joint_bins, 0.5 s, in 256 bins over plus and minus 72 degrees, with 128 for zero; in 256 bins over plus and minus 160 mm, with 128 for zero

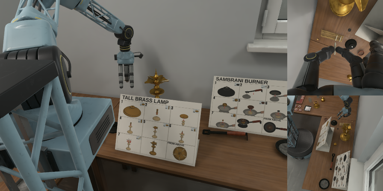R joints -30 65 -43 85 55 53 133, 815 61 263, -1 4 -100, -97 -26 0, 0, tips 0 -13 176, 30 109 169, 0 11 178, -30 109 169. Torso joints 723. Camera -279 -336 805, 83 23 -50, 22 -97 -7

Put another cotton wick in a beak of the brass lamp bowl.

141 120 130 128 122 141 101 0 128 128 128 128 127 128 128 127 127 128 127 128 129
